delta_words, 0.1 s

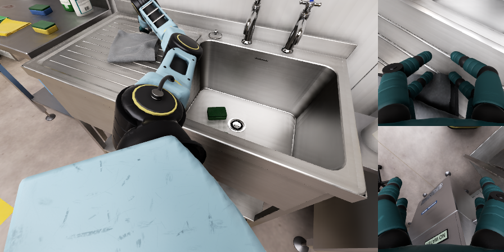R 427 267 -177, 0 100 0, -34 0 94, 112, tips 19 -66 131, 19 66 131, -19 66 131, -19 -66 131. L -178 365 856, -9 66 75, 99 -1 13, 26, tips 19 22 131, 19 -21 131, -19 -21 131, -19 21 131. Camera 1301, 0 80 59, 100 0 0

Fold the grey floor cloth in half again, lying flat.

R right 0 tipaway 0t500500500i500500500m500500500r500500500 L right 1 down 6 tipaway 0 open 1t500500501i500500500m500500500r500500500
